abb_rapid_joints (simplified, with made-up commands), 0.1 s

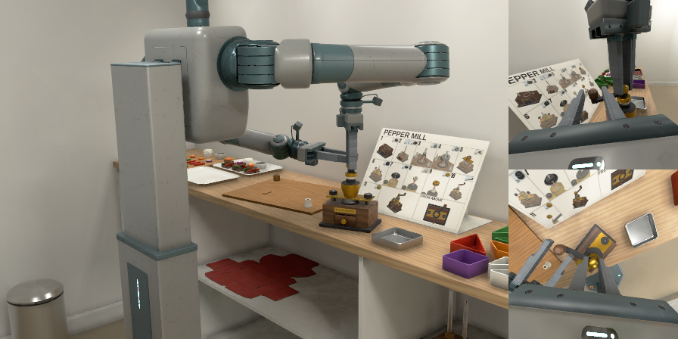R joints 89 34 -101 117 83 -80 119, 516 -126 198, 0 0 -100, -58 -82 0, 24. L joints 48 37 -84 108 112 7 121, 576 -71 203, 40 -91 -9, -91 -41 0, 42. Torso joints 881. Base. Camera -842 -1400 607, 59 78 -22, 79 -61 -3
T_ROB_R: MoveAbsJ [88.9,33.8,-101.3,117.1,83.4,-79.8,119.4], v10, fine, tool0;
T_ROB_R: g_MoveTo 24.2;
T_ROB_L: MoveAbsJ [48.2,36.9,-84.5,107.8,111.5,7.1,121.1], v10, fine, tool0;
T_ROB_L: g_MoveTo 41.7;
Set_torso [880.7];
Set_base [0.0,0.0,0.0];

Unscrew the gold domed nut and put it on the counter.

T_ROB_R: MoveAbsJ [88.9,33.8,-101.3,117.2,83.4,-79.8,119.5], v10, fine, tool0;
T_ROB_R: g_MoveTo 10.0;
T_ROB_L: MoveAbsJ [49.7,35.6,-86.2,106.9,112.9,8.3,120.5], v80, fine, tool0;
Set_base [-0.1,0.0,0.0];
